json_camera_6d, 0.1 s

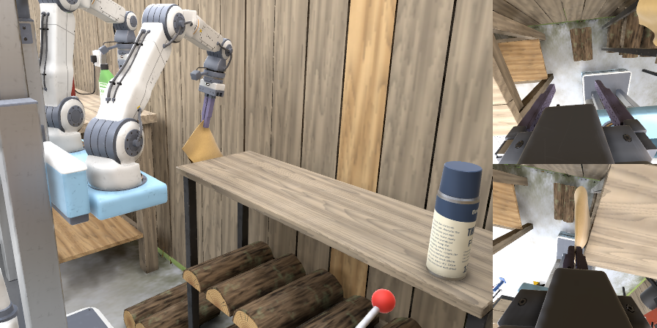R -135 -132 1436, -21 95 25, 69 32 -65, 3. L -412 -250 1558, -1 95 30, 64 24 -73, 80. Camera 421, 1 -95 -30
{"right": {"position": [-0.135, -0.132, 1.436], "rotation": [0.693, -0.038, 0.720, 0.691, 0.322, -0.647], "gripper": 0.003}, "left": {"position": [-0.412, -0.250, 1.558], "rotation": [0.768, -0.185, 0.613, 0.641, 0.238, -0.730], "gripper": 0.080}}

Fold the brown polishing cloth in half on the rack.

{"right": {"position": [-0.122, -0.075, 1.436], "rotation": [0.673, -0.053, 0.738, 0.667, 0.474, -0.574], "gripper": 0.005}, "left": {"position": [-0.412, -0.250, 1.558], "rotation": [0.768, -0.185, 0.613, 0.640, 0.238, -0.730], "gripper": 0.080}}
